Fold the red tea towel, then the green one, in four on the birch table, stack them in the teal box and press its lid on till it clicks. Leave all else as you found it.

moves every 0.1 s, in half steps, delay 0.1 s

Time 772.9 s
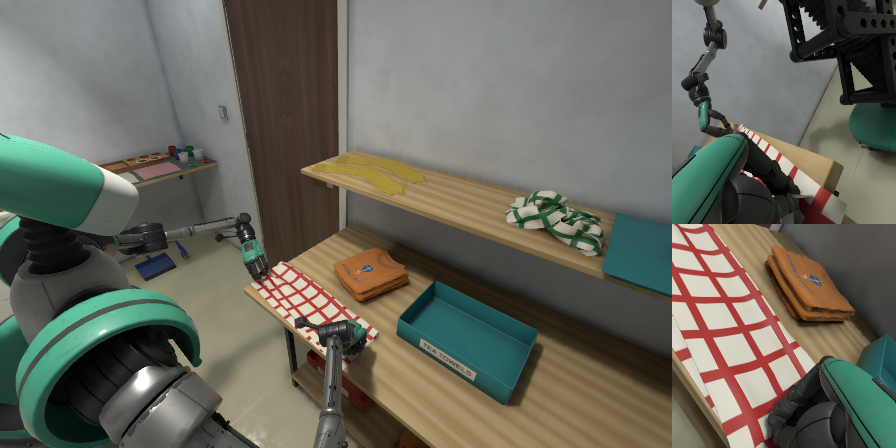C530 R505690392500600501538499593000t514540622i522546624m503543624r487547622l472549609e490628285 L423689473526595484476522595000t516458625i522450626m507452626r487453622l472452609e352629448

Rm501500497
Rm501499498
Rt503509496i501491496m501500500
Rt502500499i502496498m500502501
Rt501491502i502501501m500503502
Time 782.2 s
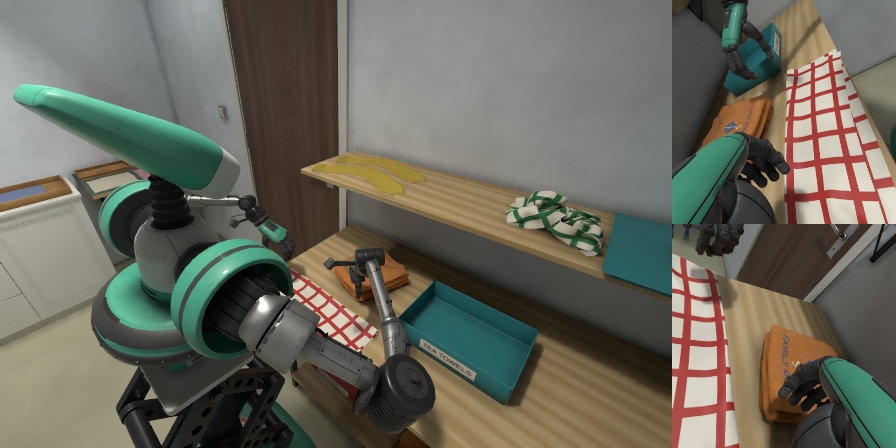C530 R511665433500600501482499598054t515512625i521581625m504582626r487582622l472585609e525627328 L445665467501600500406501535055t515488624i521419625m504418625r487418622l472416609e339608475

R429510543502450500500 L519510418500504500500
R431516543502452500500 L531516426500518500500
R435522545500452500500 L541522435498530500500
R439526545500454500500 L547526441498536500500
R445530541500458500500 L547532449500536500500e574556507
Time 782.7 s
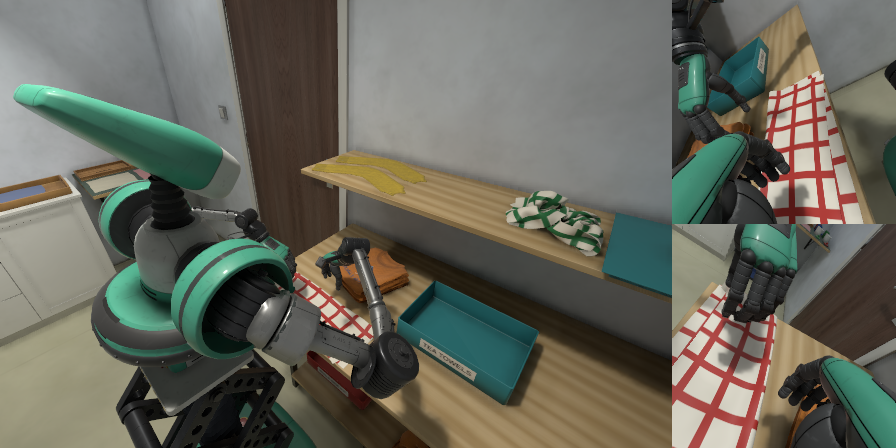C530 R493670445499600501440499580054t515512625i521581625m504582626r487582622l472585609e522634347 L453670446502600499412502547055t515488624i521419625m504418625r487418622l472416609e351623476

R452536535500464502500 L543536455500534500500
R462538530502472502500 L534536464500526498500
R472534522502480500500 L524534474500518498500
R482526514500486500500 L514528484500512500500
R490516508500492500500 L508518490500508500500
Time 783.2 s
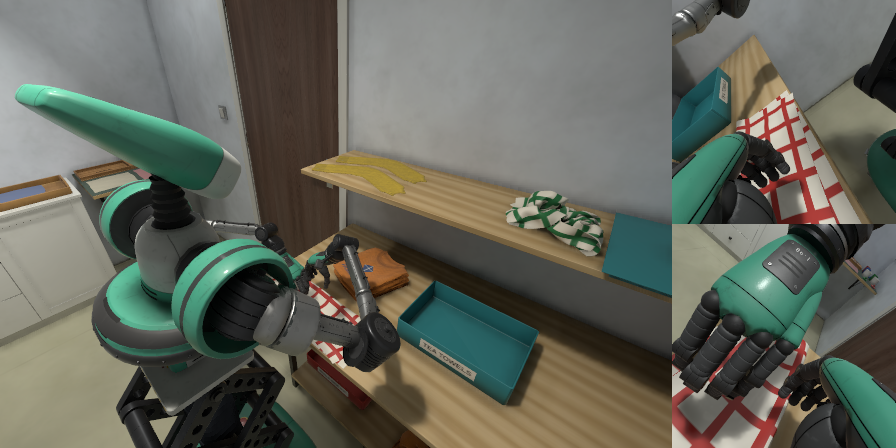C530 R482679453499600501420498560054t515512625i521581625m504582626r487582622l472585609e517637359 L462679437501600499426501567055t515488624i521419625m504418625r487418622l472416609e365632476

R496508504 L504508496
hold
hold
hold
R500508498 L498506500
R500516498 L498516500
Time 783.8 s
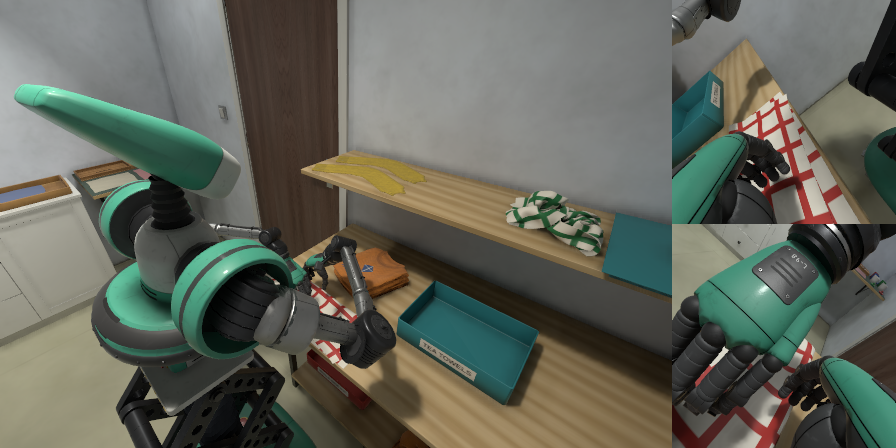C530 R481681454498600501419498559054t515512625i521581625m504582626r487582622l472585609e516638360 L463681436501600499428501569055t515488624i521419625m504418625r487418622l472416609e365633475

R498526500 L498528498
R498534500 L498534498
R498540500 L498538500
R498538500 L498538500
R498532500 L498534500
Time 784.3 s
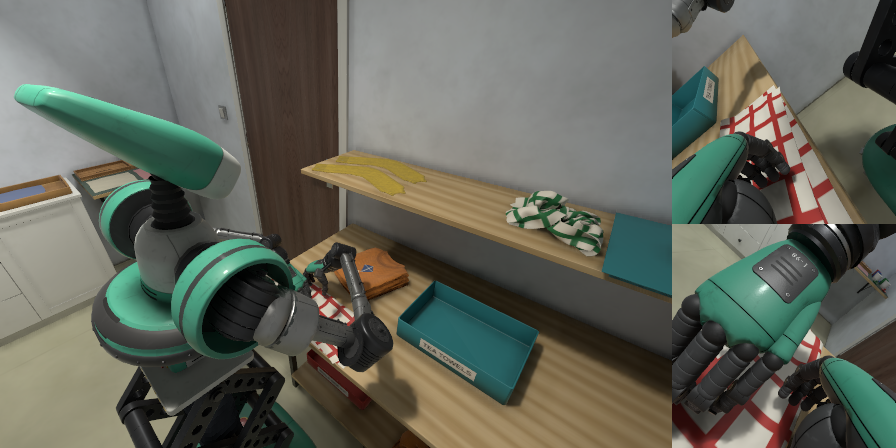C530 R481689454498600501419498559054t515512625i521581625m504582626r487582622l472585609e514641360 L462689436501600499428501569055t515488624i521419625m504418625r487418622l472416609e365635473

R500526498 L500526498
R500518498 L500516500
R502514500500500500500 L498520502
R504514500t501500500 L498520502498500500500i500499500
Rr500499500
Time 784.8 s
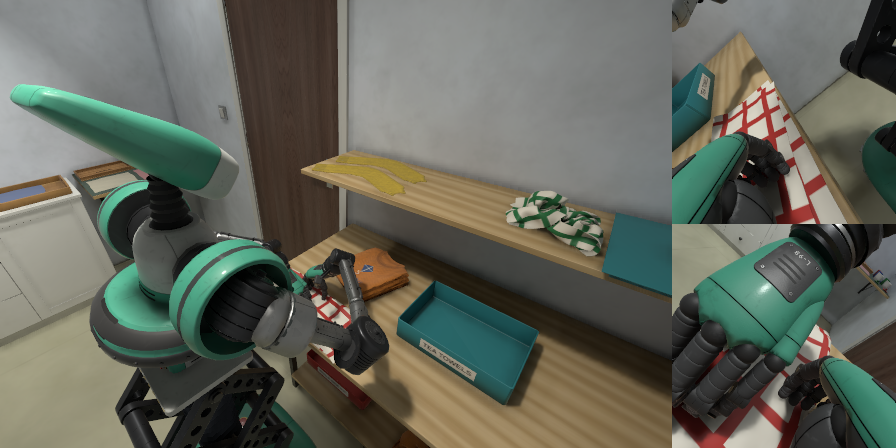C530 R480693454499600502419498558055t514511624i521581625m504582626r488583622l472585609e513641359 L462692435502600500428501569056t515490624i521419625m504419625r487418622l472416609e365636473

Rr500498500 Lt501497501
Rt501501500
Li500498501m500499501
Lt501497501
Rt501504500i500497500m500496500r500496500l500497500 Lt501495500i500503500m500503500r500503500l500503500
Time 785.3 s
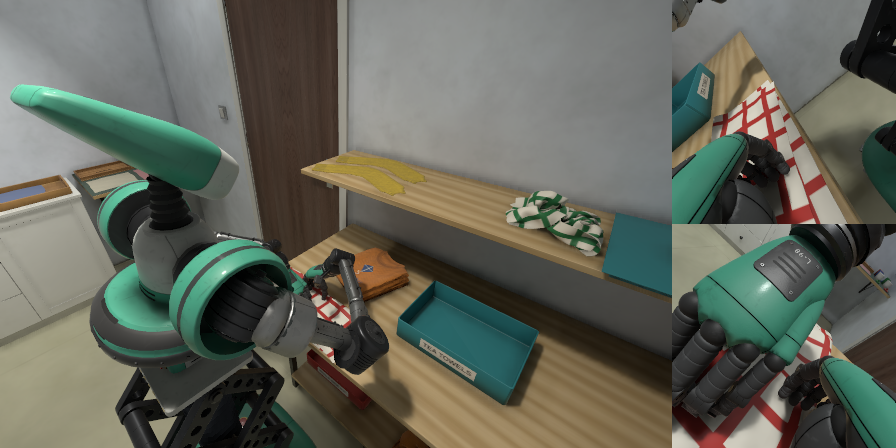C530 R480693454499600502419498558055t515512624i521581625m504582625r488583621l472585609e513641360 L462692435501600500428501569056t515490624i521419625m504419625r487418622l472416609e365636473

Rt500505500i500495500m500495500r500495500l500495500 L498518502i500505500m500505500r500505500l500505500
Rm500495500 L498516502t500495500m500505500r500505500l500505500
Rt500505500i500495500m500495500r500495500l500496500 Li500505500m500505500r500505500l500505500
Ri500495500m500495500r500495500l500495500 Li500505500m500505500r500505500l500505500
Rt500505501i500495500m500495500 Li500505500m500505500r500505500l500505500
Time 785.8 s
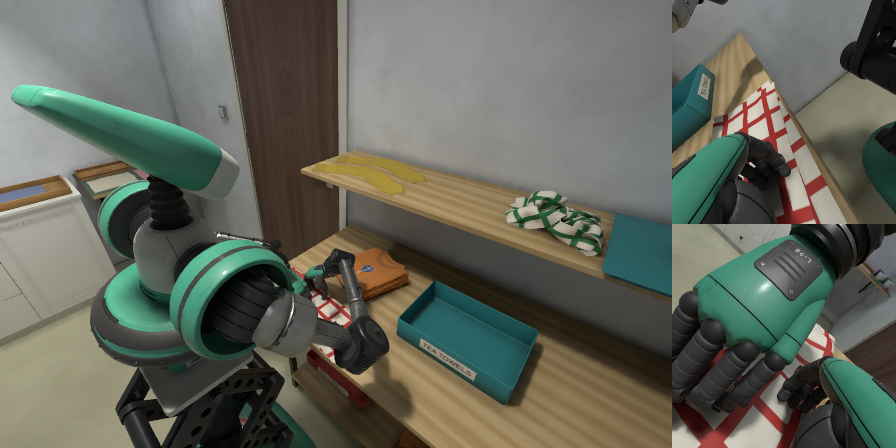C530 R481693454499600501419498558048t515512624i521575625m504576625r488578621l472579609e513641360 L462692435502600500428501569052t514490624i521423626m504424625r487424622l472422609e365636473

Rt500501500i500495500m500495500r500495500l500495500 Li500505500m500505500r500506500l500505500
Ri500495500m500495500r500495500l500495500 Lt501494500i500506500m500505500r500506500l500505500
R502514500i500495500m500495500l500495500 Li500506500m500505500r500506500l500505500
Ri500495500m500495500r500495500l500495500 Lt501493500i500506500m500505500r500506500l500505500
Ri500495500m500495500r500495500l500495500 Lt501493500i500506500m500506500r500506500l500505500
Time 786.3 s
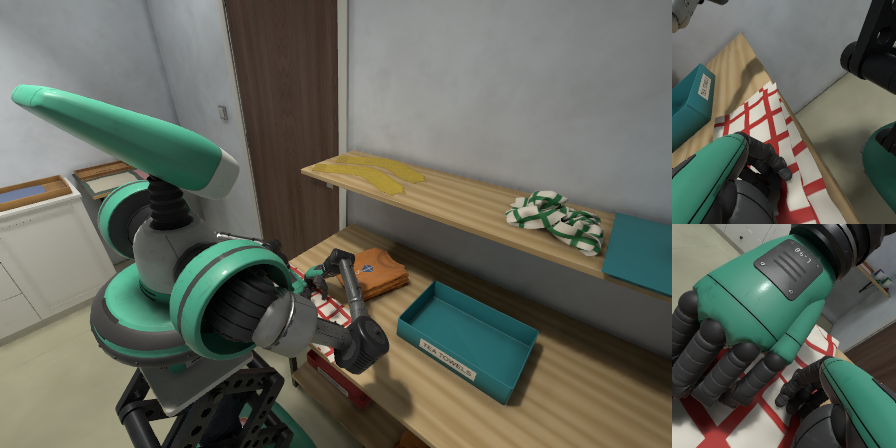C530 R480693454499600501419498558042t515512624i521568625m504569625r488572621l472571609e513641360 L462692435502600499428502569045t514489624i521428626m504430626r487433622l472430609e365636473

Ri500495500m500495500l500495500 Lt501493500i500506500m500506500r500506500l500505500
Ri500495500m500495500r499495500l500495500 Lt501492500i500507500m500506500r500506500l500505500
Ri500494500m500495500r499495500l500494500 Lt501492500i500507500m500506500r500506500l500505500
Ri500494500m500495500r500495500l500494500 Lt501492500i500507499m500506499r500506500l500505500
Ri500494500m500495500r500495500l500494500 Lt501492500i500508499m500506499r500506500l500505500
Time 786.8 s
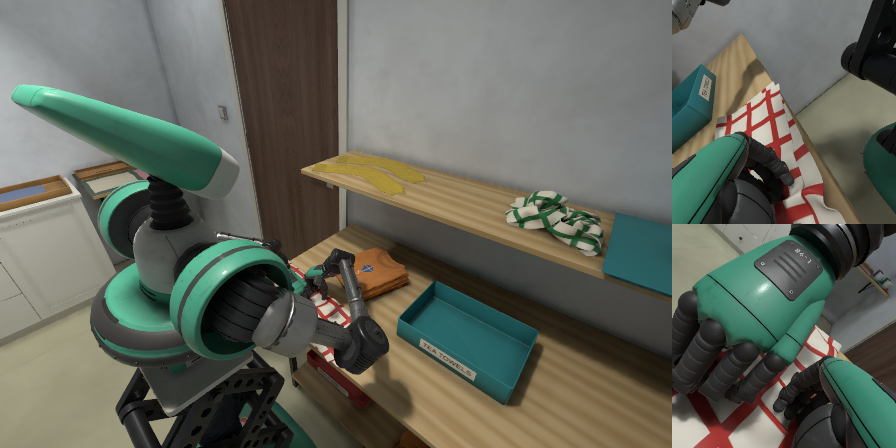C530 R480693454499600502419498558035t515512624i521561626m504561625r487564622l472562609e513641360 L463692435502600499428502569033t514484624i521436626m504438626r487443622l472438609e365636473

Ri500493500m500495500r500495500l501494500 Lt502492500i500507500m500506500r500506500l501505500
Ri500493500m500495500r500495500l501494500 Lt502495500m500505500r500506500l501506500
Ri500497499m500495499r500495500l500494500 Lt502497500i500504500m500505500r500506499l500505500
Ri500499499m500495500r500495500l500494500 Li500500499m500506500l500505500
Rm500495500r500495500l500495500 Lm500506500l500505500
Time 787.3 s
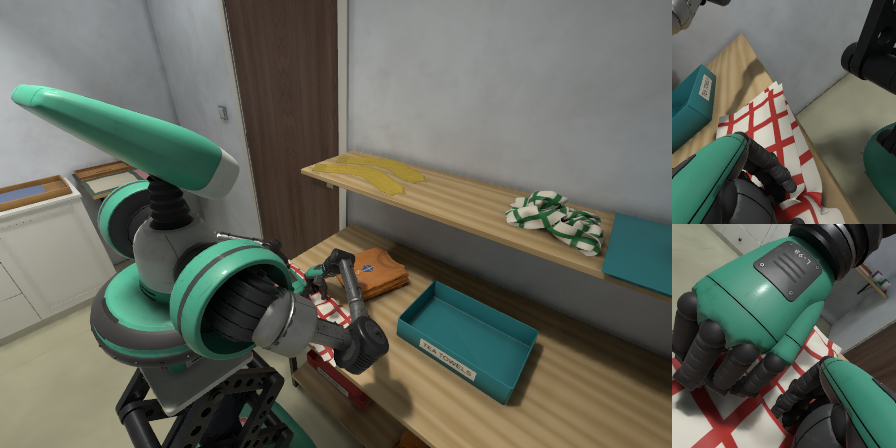C530 R480693454498600502419497558027t515512624i521555626m504554625r487557622l472553610e513642359 L463692435502600499428502569022t514481625i521443626m504446626r487452622l472446609e365636473

Rm500495500r500494500 Lm500506500
Rm500495500r500494500 Lt502488499i500503499m500502499r500498500l500501500
Rt501514500i500496499m500499499r500493500 Lt503476495i500510497m501504497r500499500
Rt502526496i499490496m500497497 Lt504466490i499516495m501506496l500500499
Rt503537491i499484494m500494496 Lt505467488i499515494m501508496r500501500l500501500
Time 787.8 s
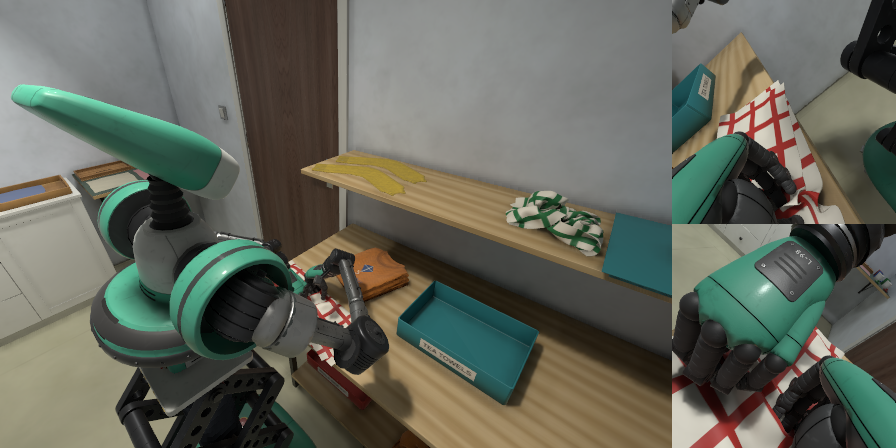C530 R481693454499600501419498558019t515516624i521552625m504548625r487549622l472549610e513641360 L462692436502600500428501569007t514471623i521448623m504451624r487452621l472450609e365636473

Rt503534490i499485494m500492497 Lt504473490i499512495
Ri499487495m501492498 Lt504474490i500512495m501509497
Rt502526491i498486494m502491497 Lt504473490i500513495
Rt503527490i499484493 Lt504473489i500514494m500510496
Rt503528489 Lt503472489i499514494
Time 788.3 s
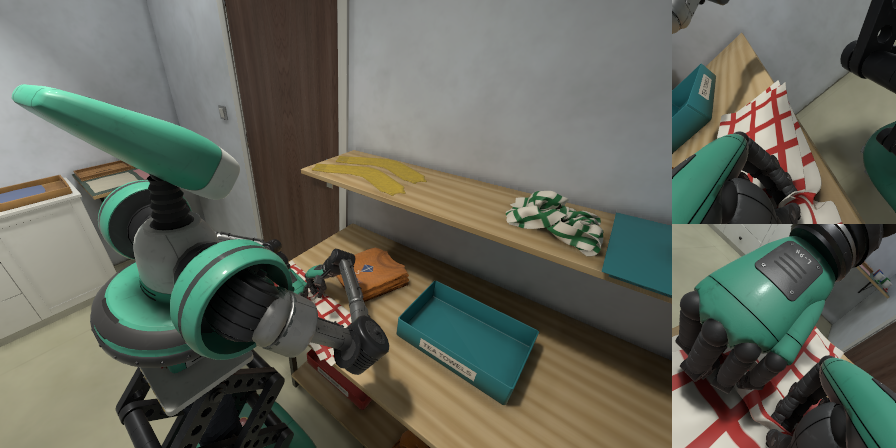C530 R481693454499600502419498558001t516530623i521546624m507546624r487547622l472549610e513641360 L463692436502600499428502569001t515467623i519451624m506452625r487452621l472451609e365636473

hold
Rt502530489 Li500514494
Lt503471488i497514494
L496514502
R502506498t502529489 L496508504
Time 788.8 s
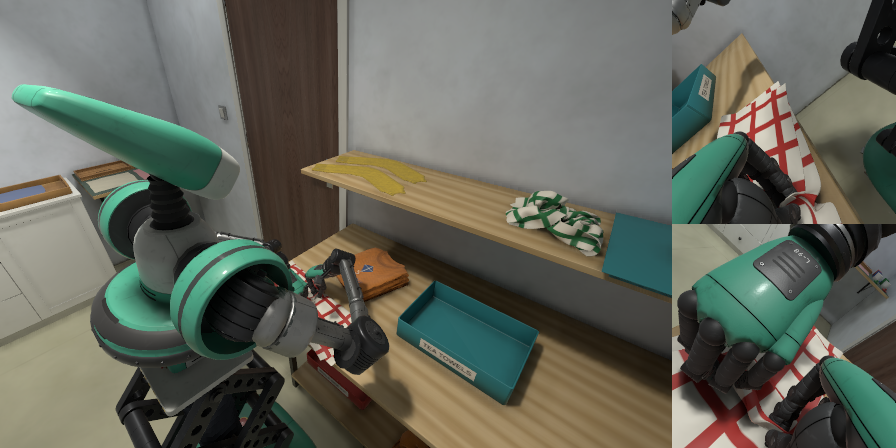C530 R481693454498600502419498559001t516530624i521546624m507546625r487547622l472549610e513641359 L463692435502600499428502569000t515468623i520452624m504453625r487452621l472451609e365636473

R500498498 L494500504
R498480502m497493496 L492482506t503471489
R494458504t502528489 L492462508
R492440508i498486493e514478510 L490444508
R490430508 L488432508i498515493
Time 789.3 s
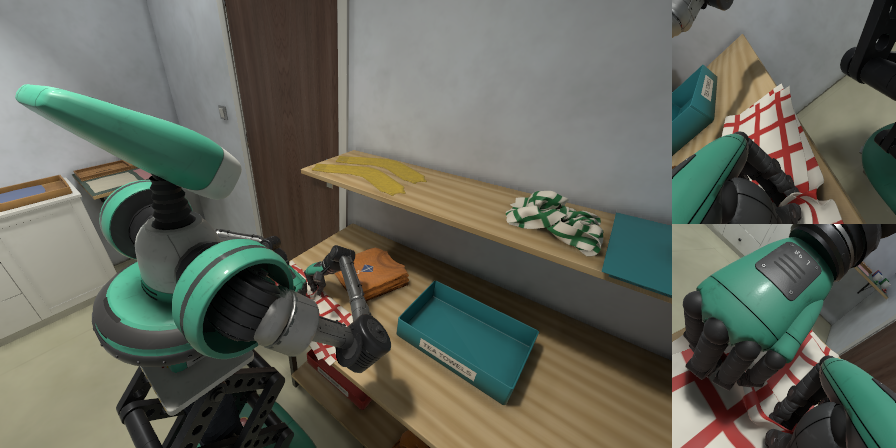C530 R480687455498600501419498559001t516530624i521546624m502547625r487547622l472549610e515639361 L461687437502600499428502569000t515467624i521451625m504452625r487452621l472451609e363633474

R484422516i498486493 L484424516
R476422522 L478424522
R470420530500498500500 L472422530
R462416538 L464420536500498502500
R455416543500498500500 L457416541
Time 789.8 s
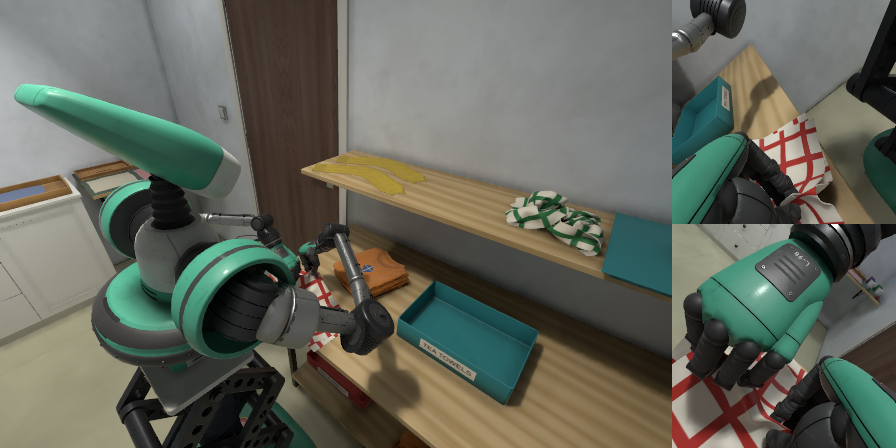C530 R474666461498600502419498558001t516530624i521546624m502546625r487547622l472549610e515633371 L455666442502600499427502569000t515467624i520451625m504453625r487452621l472451609e356622478

R451416543 L455416543500498500500
R453416543500496498500 L455416543498498500500
R453416543 L455416543498498502500
R457416541500498500500 L459418541500496502500
R461418540500498500500 L466420538
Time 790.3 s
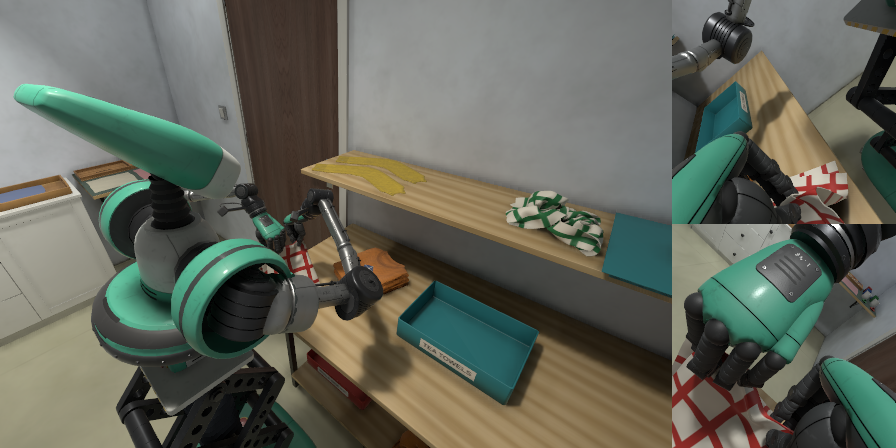C530 R461643472499600501417498556001t516530624i521546624m502546625r487547622l472549610e509622389 L443643454502600499426502567000t515467624i520451625m504453625r487452621l472451609e343606478

R470428534500496500500 L472428532500496500500
R476438526500496500500 L478438526
R484456518 L486456518498498502500
R490474510502498500500 L494474510498498502500
R500496502 L502496502
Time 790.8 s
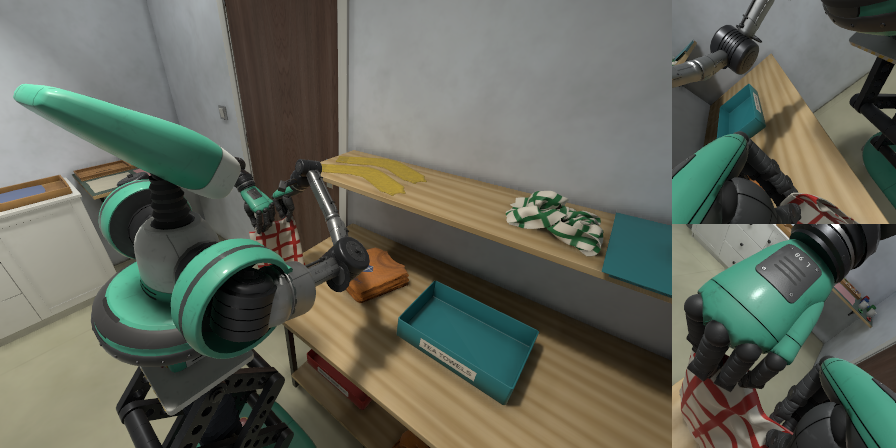C530 R454627480499600501416499554001t516530624i521546624m502546625r487547622l472549610e504612398 L437627461502600499424502565000t515467624i520451625m504453625r487452621l472451609e339599476

R508516494 L508516494
R516534486e518516480 L514534486
R520542482 L520542480
R528542476 L526544474
R534540468 L534538466e532528514
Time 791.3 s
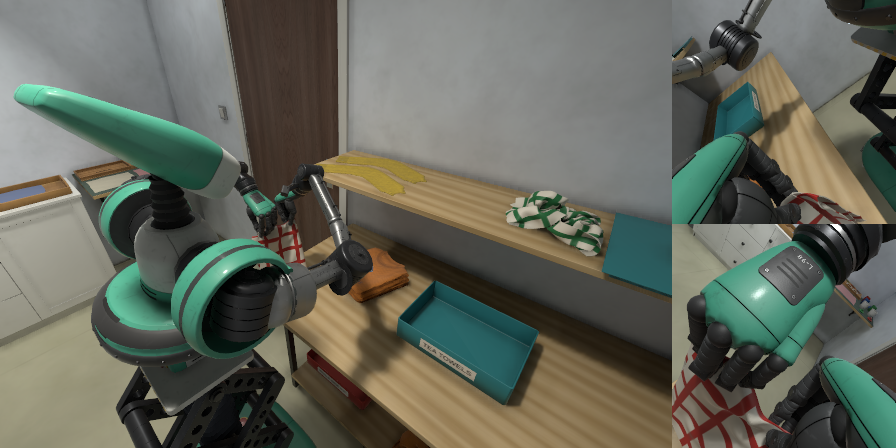C530 R458634477499600501415498553001t516530624i521546624m502546625r487547622l472549610e508617393 L440634458501600499424502565000t515467624i520451625m504453625r487452621l472451609e342604478

R545530459 L545528459
R555520451 L553518451
R561514447 L559514447
R563514445 L561514443
R563516443 L563516443
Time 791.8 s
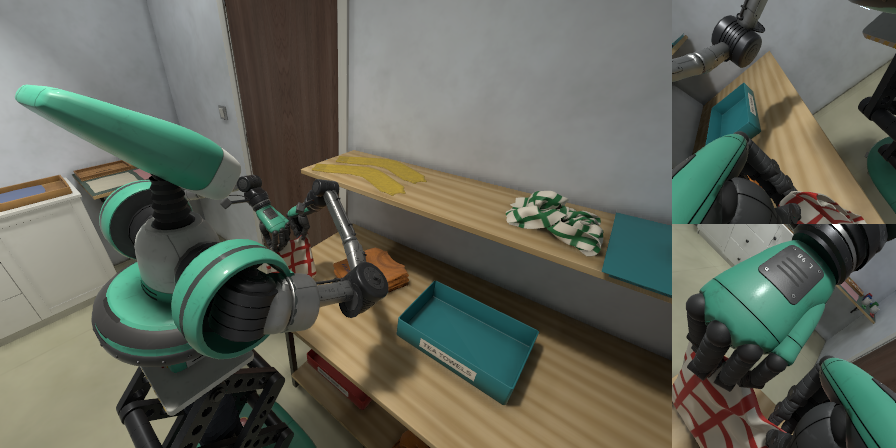C530 R471640465499600502416498553001t516530624i521546624m502546625r487547622l472549610e517624378 L454641446501600499424502565000t515467624i520451625m504453625r487452621l472451609e360616483

R563518443 L563520443
R561524443 L563526443
R561530445 L561530443
R561536447 L559536445
R559542449 L557540447
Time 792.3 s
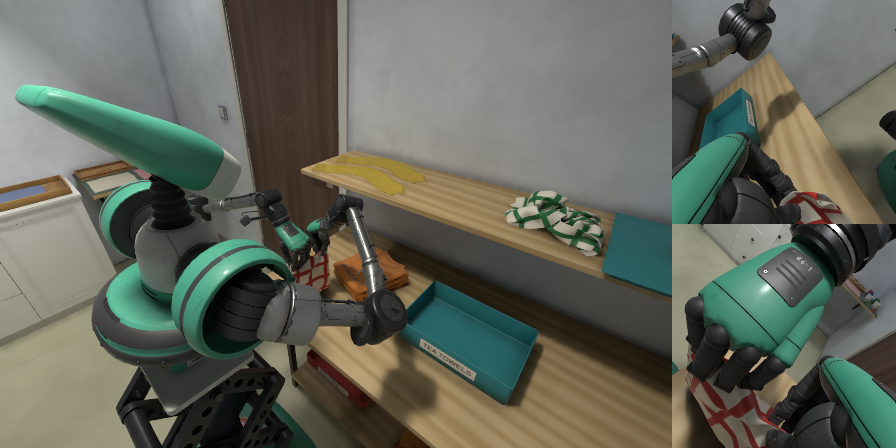C530 R488647450499600502415498553001t516530624i521546624m502546625r487547622l472549610e524628360 L470647430501600499424502565000t515467624i520451625m504453625r487452621l472451609e382625482

R555546449 L555546451
R553550451 L553552453
R553554455e505500442 L551556453
R551556457498500500500 L549556455
R549558457 L547558457
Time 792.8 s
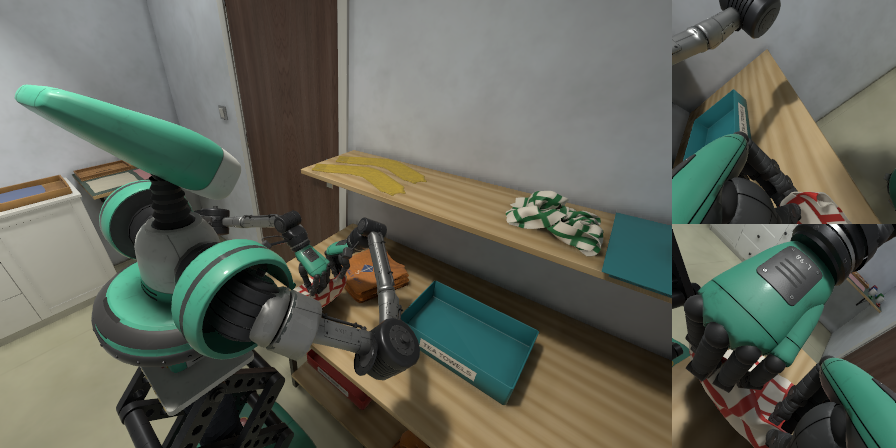C530 R503661436499600501415498553001t516530624i521546624m502546625r487547622l472549610e525629343 L485660417501600499424502565000t515467624i520451625m504453625r487452621l472451609e398633474

R547560457 L547562459
R545558459 L545560461
R542556463 L542558463
R540550463 L540554463
R540546463500500500500 L538550464
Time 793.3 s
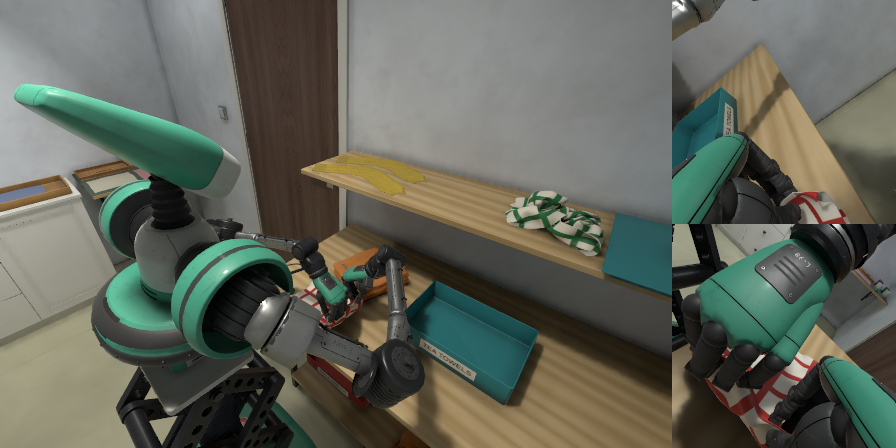C530 R515676425499600501415499553001t516530624i521546624m502546625r487547622l472549610e524630332 L498676406501600499424501565000t515467624i520451625m504453625r487452621l472451609e409639464

R540540465 L538544464
R538538466 L538538466
R534532468 L534534470
R530528472 L528530474
R522520478 L522522480
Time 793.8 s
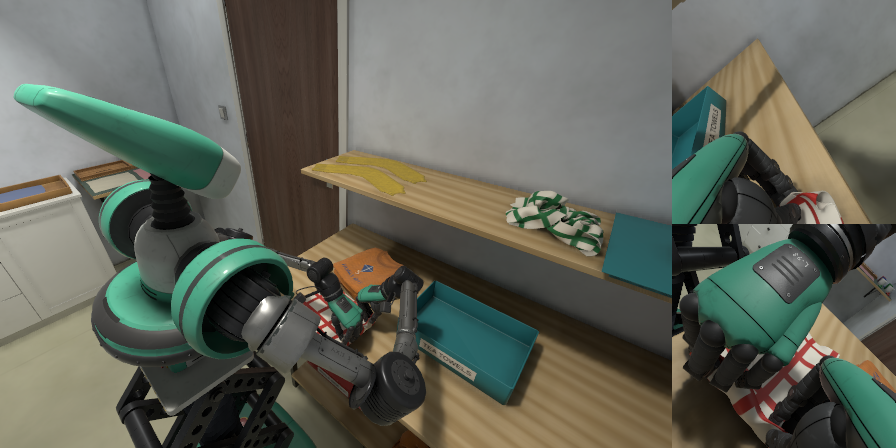C530 R525686416499600501415498553001t516530624i521546624m502546625r487547622l472549610e523630327 L508686396501600499424502565000t515467624i520451625m504452625r487452621l472451609e417642455

R516514486 L514516486
R508506494 L506508494
R502502498 L502504500
hold
hold
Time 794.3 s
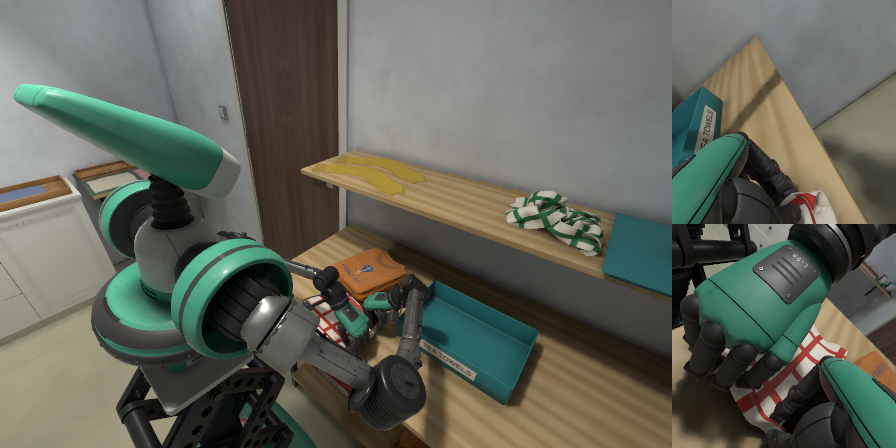C530 R528689413499600501415499553001t516530624i521546624m502546625r487547622l472549610e523630326 L511689394501600499424502565000t515467624i520451625m504453625r487452621l472451609e419642453

L500500500502500500500
Rt502523492i499491496m502497497r500504500l499504500 Lt503477491i500510496m500504497r500497501l499497500
Rt500507498i500508501m501511501r499517502l498514501 L498500500500500500500t501493497i501492501m499490500r499486501l498487501
Rt499492500i500523501m501522501r500523501l499521501 Lt500510500i501481501m500479500r499474502l499476501
Rt499487501i500526501m500522501r500521499l501519500 L500500500t500515501i500478501m500474502r500481500l500481500
Rt499485502i500521500m501513499r501513499 Lt500517502i499483500m500482500r502491499
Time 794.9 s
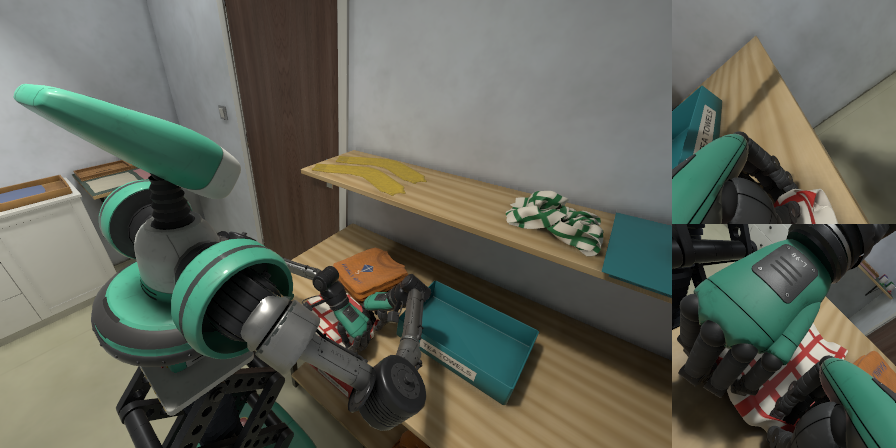C530 R528689413499600501415499553016t515530623i521560625m503562626r487565623l471565611e523630326 L510689394501600499424502565015t515469623i521440626m504438625r486434623l470433611e419642453

Rt500493501m501509499r501507499l502508499 Lt500508500i500490499r501494498l502493499
Ri500503500l501506499 Lt500502500i500496499
Rm500504500 Lr500496500
hold
hold
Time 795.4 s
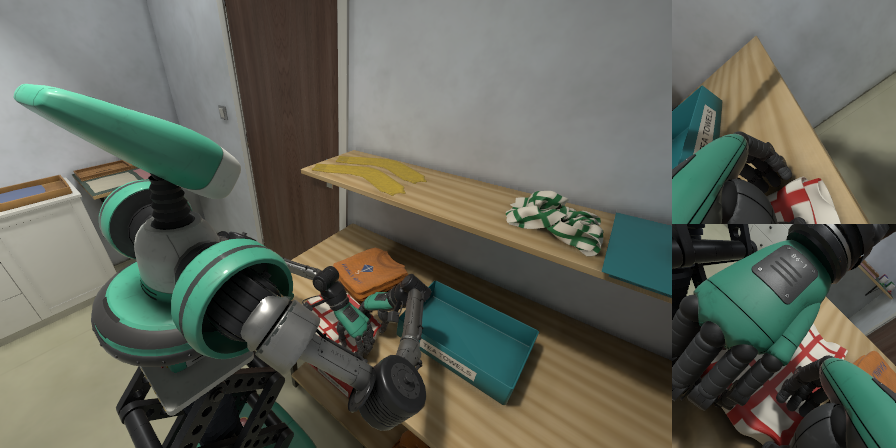C530 R528689413499600501415499553040t515519625i521575626m504575625r488575622l473577609e523630326 L511689394501600499424502565040t515481625i521426625m504425625r488425622l473423610e419642453

hold
Lm500501500
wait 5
R500498500
R500494500 L500494500e504494506
R502486498 L500486498
R502476498 L502476498
R502468498 L504466498
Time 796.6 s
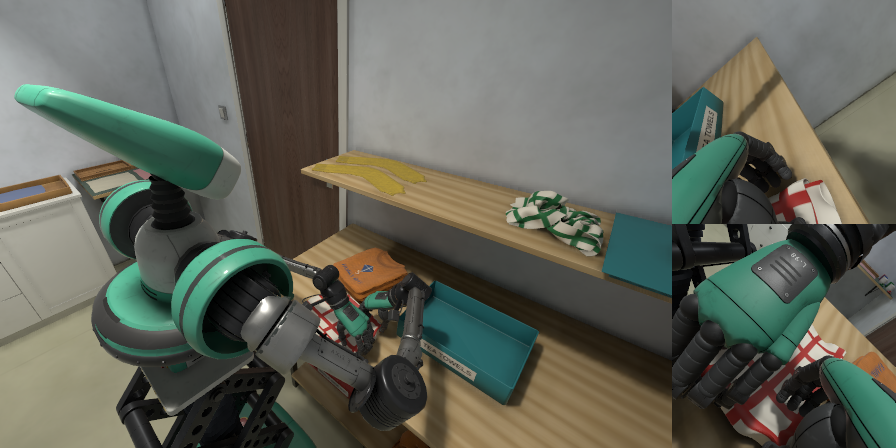C530 R528686413499600501415499553040t515519625i521575626m504575625r488575622l473577609e523629326 L511687394501600499424502565040t515481625i521426625m504426625r488425622l473423609e420641454

R506460494500502502500 L500460500500498500500
R512456488500508502500 L494456504500494500500
R520456480500516500500 L484456514500486500500
R530458470500524500500e507460458 L474456524500478500500
R543456461500532500500 L464458534500472500500
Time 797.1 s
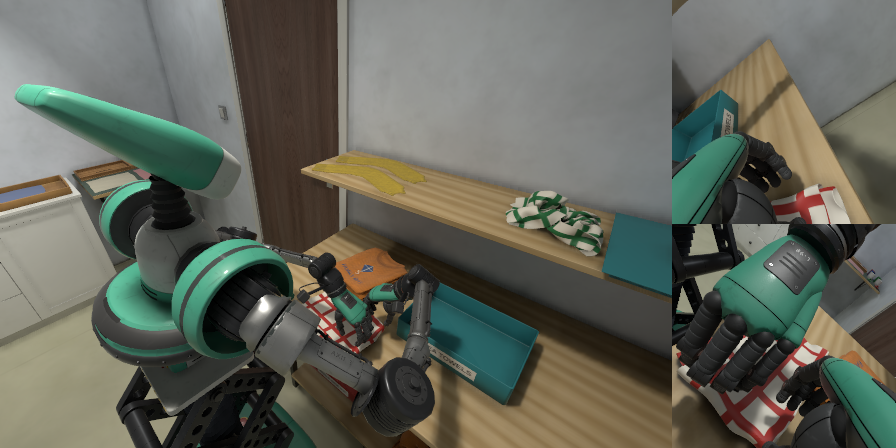C530 R533675409499600501422498562040t515519625i521575626m504575625r488575622l473577609e525623319 L508675396502600499418502557040t515481625i521426625m504426625r488425622l473423609e418639458

R551458455500538500500 L455460539500466502500
R549464455500540500500 L455462539500466502500
R545468459500536500500 L460468535500470500500
R534476468500526500500 L470476528502476500500
R522484480500516500500 L480484520502484502500
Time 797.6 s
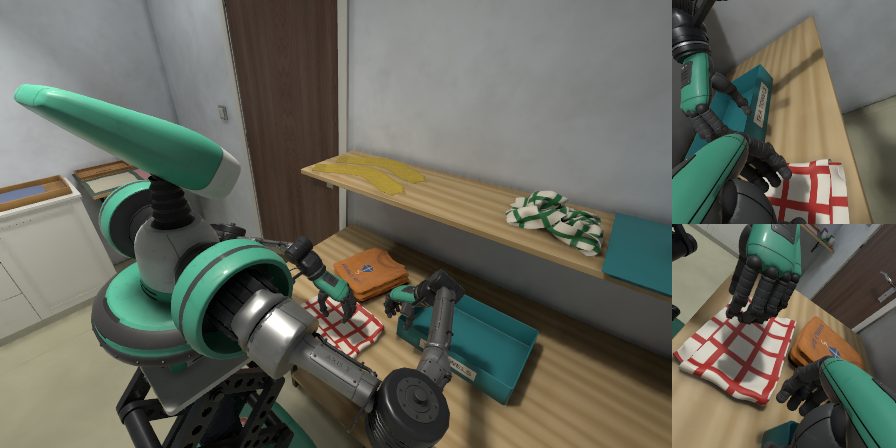C530 R545666398499600502446498584040t515519625i521575626m504575625r488575622l473577609e523609305 L497666406503600499405503531040t515481625i521426625m504426625r488425622l473423609e407640464

R512492490500510500500 L490492510500492502500
L496498504
R500500498
hold
Rt500499500 Lt500501500i500499500m500499500r500499500l500499500
R496498502498502500500t500495500i500505500m500505500r500505500l500505500 L500498508t500505500i500494500m500494500r500495500l500494500
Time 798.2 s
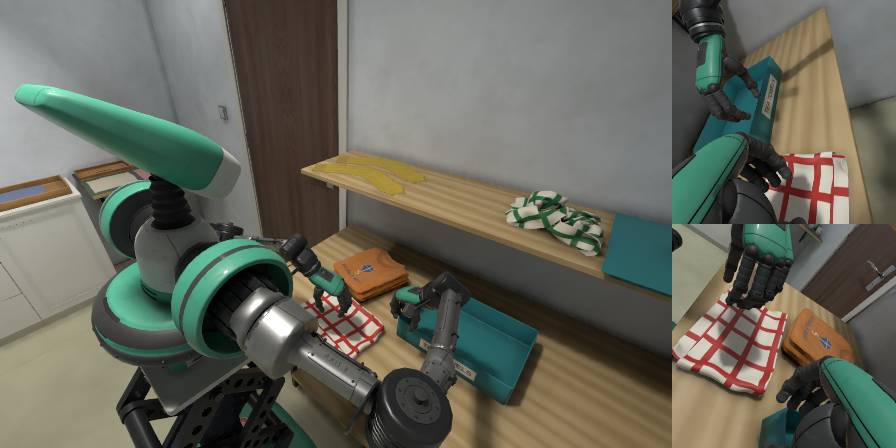C530 R546665396499600502449498586040t515519625i521575626m504575625r488575622l473577609e523607304 L496665407502600500404502528040t515481625i521426625m504426625r488425622l473423610e406640465

R490498508498508500500 L498498522500498500500
R480498514500518500500t500496500 L495498544500494500500t500504500i500496500r500496500
R472496520500526500500 L493496566500492502500
R462494528498534500500 L493494586500490502500
R456494533498540500500 L491494600500488500500
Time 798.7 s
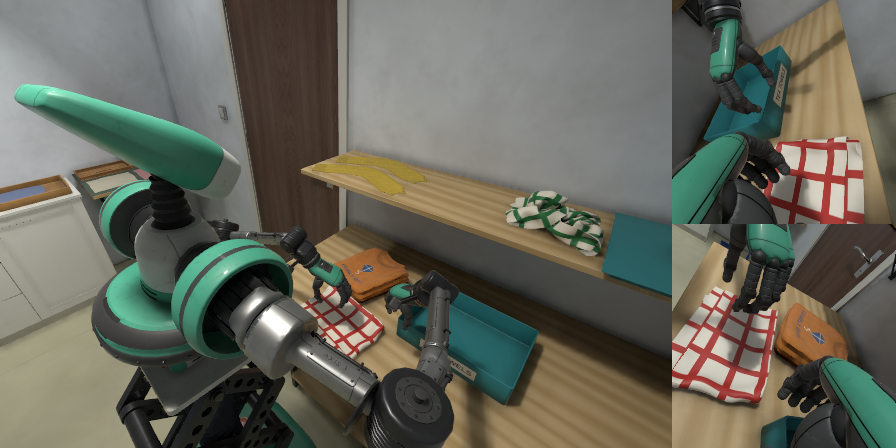C530 R541664401500600500467499594050t515514625i521580626m504580625r488580622l473582609e522604302 L495664421501600500403501523051t515486625i521420625m504420625r488420622l473418610e400638470

R452494535500542500500 L491494608500488500500
R452494535500544500500 L491494610500488502500e458472531
R456498533500544500500 L495500598502482502500
R462506534500546500500 L499506582502476502500
R472518530500550500500 L505518556500470502500
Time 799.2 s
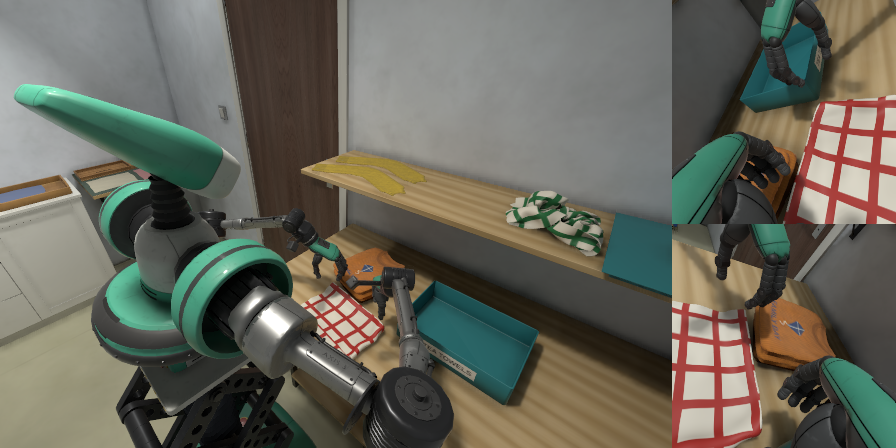C530 R529664410500600500507500600050t515514625i521580626m504580625r488580622l473582609e522605302 L493664448500600500400500507051t515486625i521420625m504420625r488420622l473418610e390633476

R480528528500552500500 L512530532500462500500
R488532524500550498500 L516536510502458500500
R494534520500544498500 L516536498502458500500
R498528514500534500500 L512528492502466500500
R500520510500524500500 L508520492502476500500
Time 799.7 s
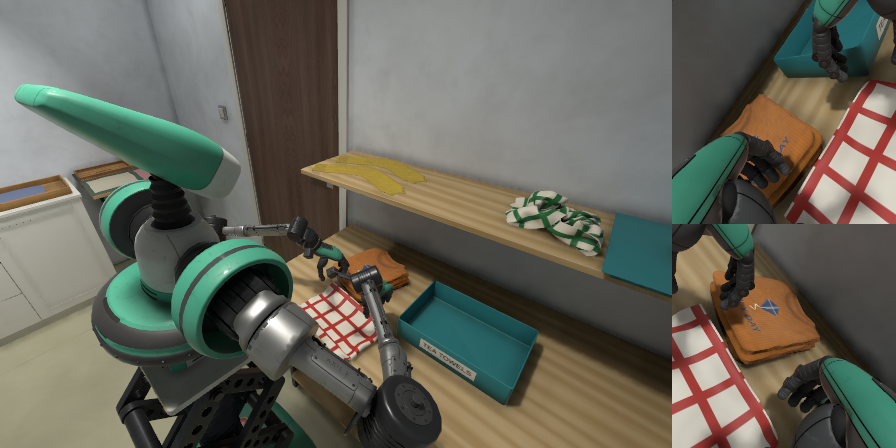C530 R525672416500600500546500589050t515514625i521580626m504580625r488580622l473582609e522620309 L496672452500600500404500472051t515486625i521420625m504420625r488420622l473418610e392639471

R500512506500512498500 L504510496500488500500
L502504498500496500500
hold
R500498498500500500500
hold
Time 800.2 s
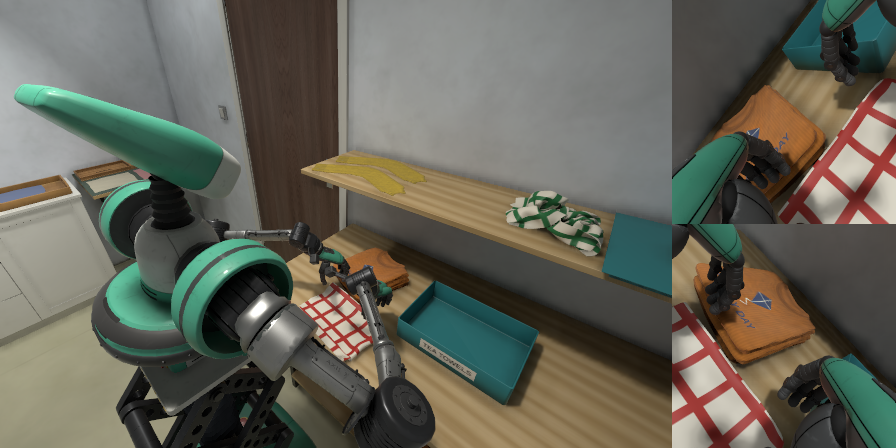C530 R525674417500600500551500586050t515514625i521580626m504580625r488580622l473582609e521622310 L497674451500600500406500467051t515486625i521420625m504420625r488420622l473418610e394640470

R500504500 L500504500
R498512500 L502510498
R498524500 L502522496
R500532500 L504534494
R500540500 L504542494500502500500
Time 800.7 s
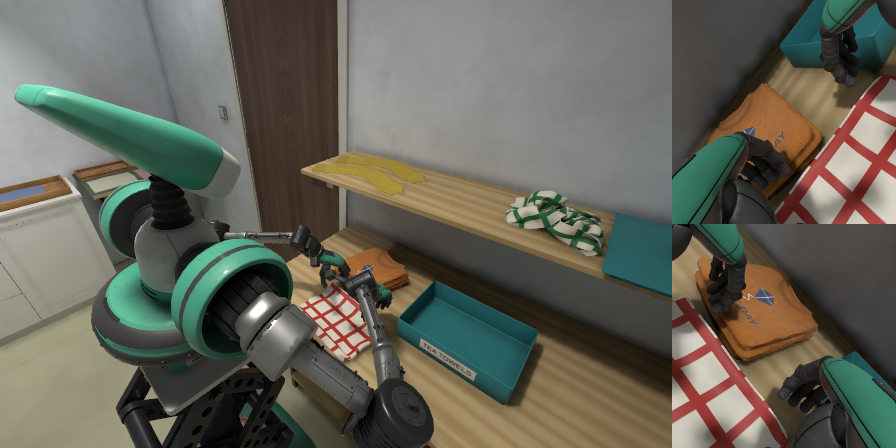C530 R525678417500600500551500586050t515514625i521580626m504580625r488580622l473582609e520624310 L498678451500600500406500467051t515486625i521420625m504420625r488420622l473418610e394641469

R500544500 L504544494
R500542500500498500500 L502540496
R502536500 L498548496
R502532502 L500552502498500504500m500495502
R502530502 L504532502m500499501
